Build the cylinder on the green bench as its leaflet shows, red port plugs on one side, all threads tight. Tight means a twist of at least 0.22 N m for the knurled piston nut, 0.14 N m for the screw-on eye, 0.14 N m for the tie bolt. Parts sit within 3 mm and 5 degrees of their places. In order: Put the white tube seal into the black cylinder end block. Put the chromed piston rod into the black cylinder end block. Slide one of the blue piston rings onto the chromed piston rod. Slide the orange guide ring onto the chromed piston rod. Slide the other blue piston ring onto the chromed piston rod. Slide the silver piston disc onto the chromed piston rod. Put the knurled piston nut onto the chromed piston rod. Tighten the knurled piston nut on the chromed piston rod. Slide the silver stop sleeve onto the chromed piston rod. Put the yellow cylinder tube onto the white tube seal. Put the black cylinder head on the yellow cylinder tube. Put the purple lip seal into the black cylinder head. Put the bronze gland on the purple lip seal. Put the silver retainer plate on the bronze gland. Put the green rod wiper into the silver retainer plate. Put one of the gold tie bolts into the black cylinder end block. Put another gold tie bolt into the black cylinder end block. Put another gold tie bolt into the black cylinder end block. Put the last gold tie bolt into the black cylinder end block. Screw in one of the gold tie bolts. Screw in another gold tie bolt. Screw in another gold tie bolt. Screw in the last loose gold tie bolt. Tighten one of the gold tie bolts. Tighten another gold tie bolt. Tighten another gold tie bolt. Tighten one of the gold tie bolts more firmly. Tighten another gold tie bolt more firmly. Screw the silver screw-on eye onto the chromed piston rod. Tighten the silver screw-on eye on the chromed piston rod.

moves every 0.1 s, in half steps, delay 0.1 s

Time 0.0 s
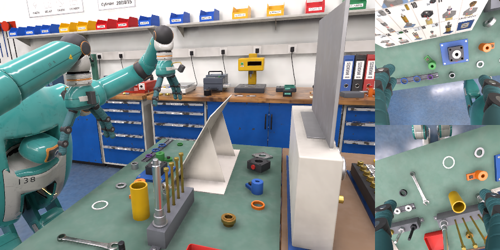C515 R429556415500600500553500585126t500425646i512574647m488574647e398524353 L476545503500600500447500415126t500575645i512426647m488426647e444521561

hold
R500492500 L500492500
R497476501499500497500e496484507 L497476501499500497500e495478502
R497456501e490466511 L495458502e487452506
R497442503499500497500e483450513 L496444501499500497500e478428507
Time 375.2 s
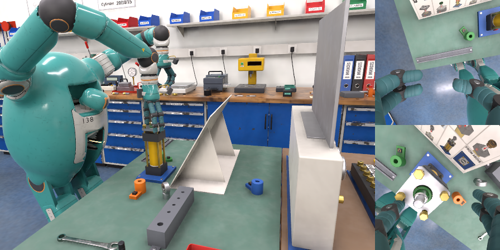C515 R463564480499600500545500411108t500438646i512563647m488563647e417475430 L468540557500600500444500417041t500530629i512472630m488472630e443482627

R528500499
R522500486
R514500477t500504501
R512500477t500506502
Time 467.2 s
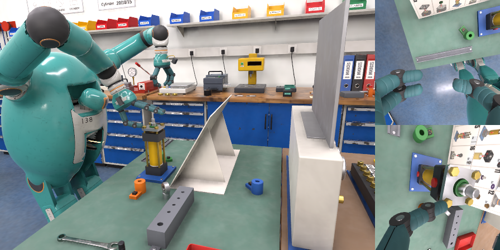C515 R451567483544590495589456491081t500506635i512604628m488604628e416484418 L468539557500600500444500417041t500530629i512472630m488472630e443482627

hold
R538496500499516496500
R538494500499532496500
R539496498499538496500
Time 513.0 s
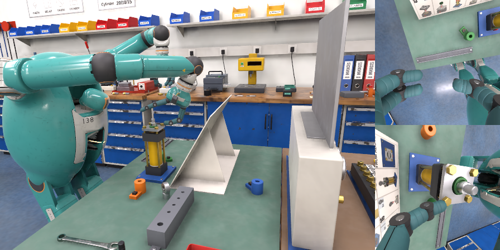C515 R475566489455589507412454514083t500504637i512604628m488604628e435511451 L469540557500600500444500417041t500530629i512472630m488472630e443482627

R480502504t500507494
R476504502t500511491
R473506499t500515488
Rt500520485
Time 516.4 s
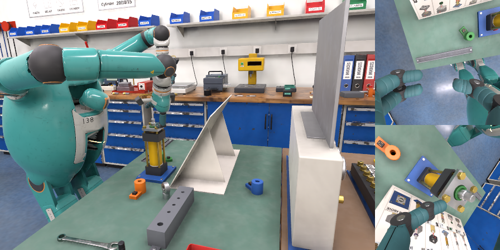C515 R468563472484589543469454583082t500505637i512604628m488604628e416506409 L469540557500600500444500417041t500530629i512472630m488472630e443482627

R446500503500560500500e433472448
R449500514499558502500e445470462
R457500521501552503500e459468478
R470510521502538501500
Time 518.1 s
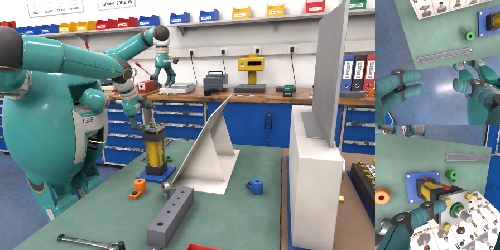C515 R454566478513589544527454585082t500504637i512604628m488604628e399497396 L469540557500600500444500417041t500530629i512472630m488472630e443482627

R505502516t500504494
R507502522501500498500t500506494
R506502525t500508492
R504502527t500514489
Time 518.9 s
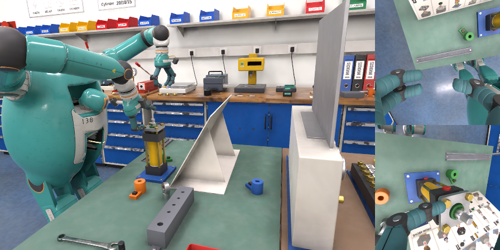C515 R454567478513589543527455585083t500504634i512604628m488604628e401496397 L468540556500600500444500417041t500530629i512472630m488472630e443482627

Rt500518489
R504496533t500518490
R504496537503502499500
R504496537503514499500t500519488
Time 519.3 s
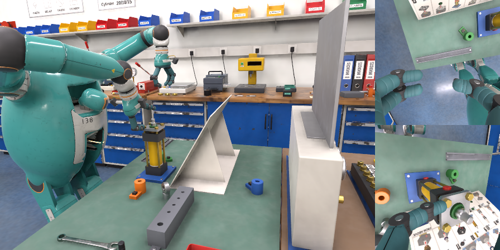C515 R454566478514589543528455585082t500505636i512604628m488604628e401496397 L468539556500600500444500417041t500530629i512472630m488472630e443482627

R504498537503526499500t500520485
R506500538503532499500t500521483e514476520
R510498539503532499500
R512498538503520497500
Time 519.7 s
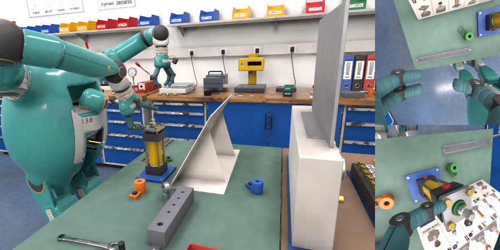C515 R453566478522589539545455577082t500505636i512604628m488604628e400493398 L468539556500600500444500417041t500530629i512472630m488472630e443482627

Rt500521483
R515496537
hold
R515496537504500499500
R513496536505514498500
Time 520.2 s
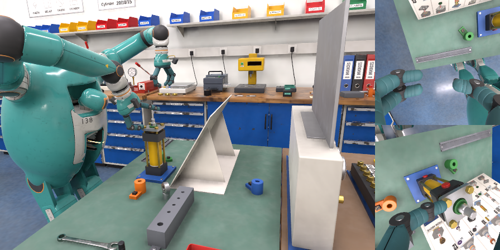C515 R453566479525589537550455574082t500505636i512604628m488604628e400491398 L468539556500600500444500417041t500530629i512472630m488472630e443482627

R514496534503528497500
R514496534501534496500
R516496535503534497500
R518496534503534497500
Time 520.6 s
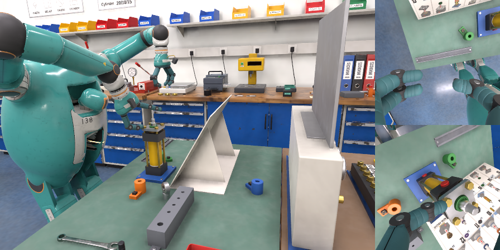C515 R452567479532590532563455564081t500505636i512604628m488604628e400489400 L468539556500600500444500417041t500530629i512472630m488472630e443482627

R521496532503532497500e530490529
R523494533503518497500
hold
R524496529
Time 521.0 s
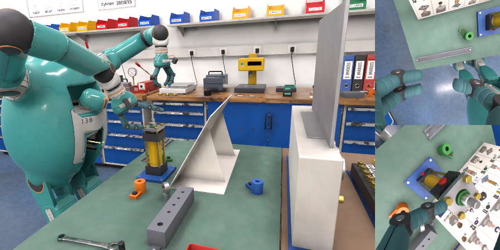C515 R452567479538589524576455548081t500506636i512604628m488604628e403487402 L468539556500600500444500417041t500530629i512472630m488472630e443482627

hold
hold
R518496523
R511496517
R505496510
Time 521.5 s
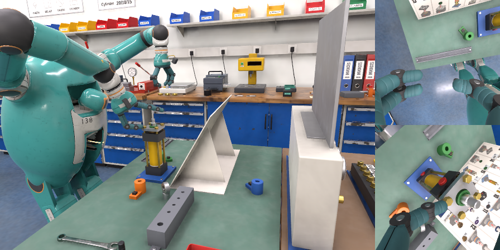C515 R452567479538589524576455548081t500506635i512604628m488604628e402487402 L468539556500600500444500417041t500530629i512472630m488472630e443482627

R501492504t500517485
R499484502t500512488
R495484502t500502496
R490490516499498502500t500488510
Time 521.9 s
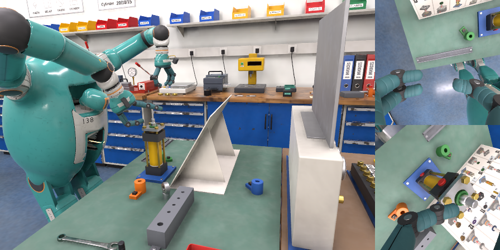C515 R451565480539588525574453548065t500522623i512604628m488604628e400487401 L469539557500600500444500417041t500530629i512472630m488472630e443482627

R495492534500494500500t500485513
R509496543500494500500t500487511
R520502541500494500500
R524510529500494500500t500496503
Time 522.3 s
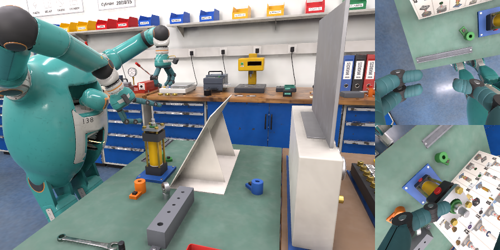C515 R450563485538589526573454550078t500508634i512604628m488604628e404486404 L468540557500600500444500417041t500530629i512472630m488472630e443482627

R520514515
R511510506
hold
R500500500
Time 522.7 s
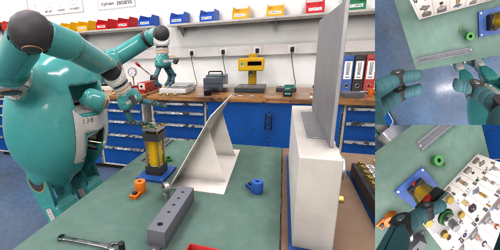C515 R454566490537589527572454552082t500505637i512604628m488604628e409488408 L469540557500600500444500417041t500530629i512472630m488472630e443482627

Rt500501500
hold
R500500500500498500500
R502500501500496500500e499494502
R504500501500494500500
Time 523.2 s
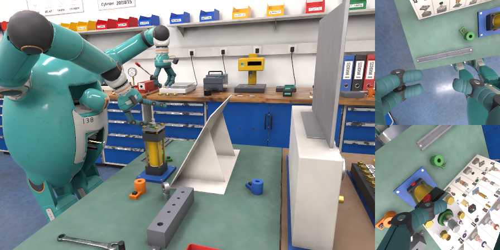C515 R454566490537589528571454553081t500505637i512604628m488604628e409488408 L469540557500600500444500417041t500530629i512472630m488472630e443482627

R503502503500492500500
R504502506
R508502507
R510502508
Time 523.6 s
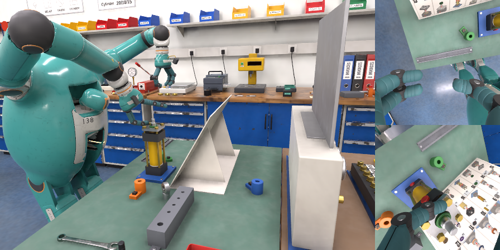C515 R455566491536589529569454556081t500505637i512604628m488604628e409487408 L469540557500600500444500417041t500530629i512472630m488472630e443482627

R512500508t500501497
R515502511t500503495
R518504515
R518504517t500508493
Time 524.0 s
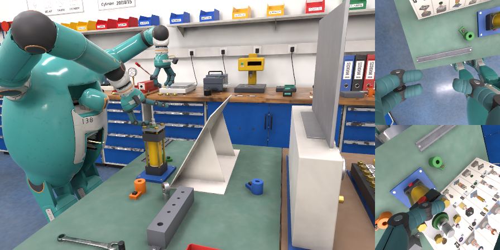C515 R456566491536589529569454556084t500502637i512604628m488604628e411487410 L468539557500600500444500417041t500530629i512472630m488472630e443482627

R517502518t500512490
R518502517t500515490
R518500517t500518490
Rt500517492
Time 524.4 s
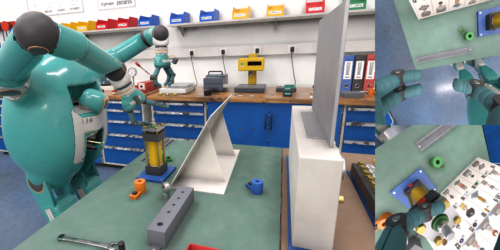C515 R457567492535589528570455556084t500503634i512604628m488604628e412488411 L468539556500600500444500417041t500530629i512472630m488472630e443482627

Rt500516494
Rt500516494
R522498522t500517492
R523500525501500498500t500518489
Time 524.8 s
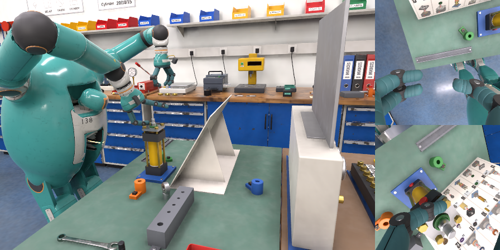C515 R456566491535589528570455555081t500505636i512604628m488604628e411488410 L468539556500600500444500417041t500530629i512472630m488472630e443482627

R524500527503514499500t500519485
R524500527503528497500t500518486
R527500526501534496500t500516487
R530498525501532496500t500515487
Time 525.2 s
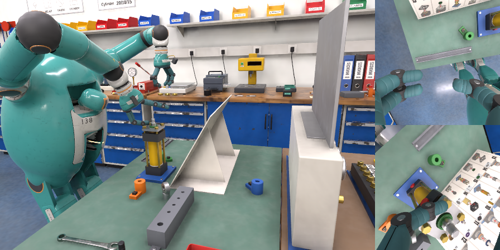C515 R455566492539589522578455544080t500507636i512604628m488604628e413487412 L468539556500600500444500417041t500530629i512472630m488472630e443482627

R530498523501518496500t500514488e518496527
R531498521501506496500t500514488e511496518
Rt500514487e508500513
R530498519t500516486
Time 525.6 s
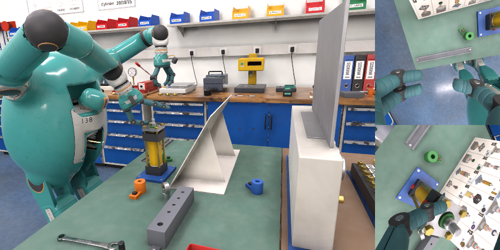C515 R456566493542589517583455534082t500505635i512604628m488604628e415486416 L468539556500600500444500417041t500530629i512472630m488472630e443482627

R530498519503500497500t500518485
R530496519503514497500t500520485
R530496519501528496500t500519487
R532496517499534496500t500518488
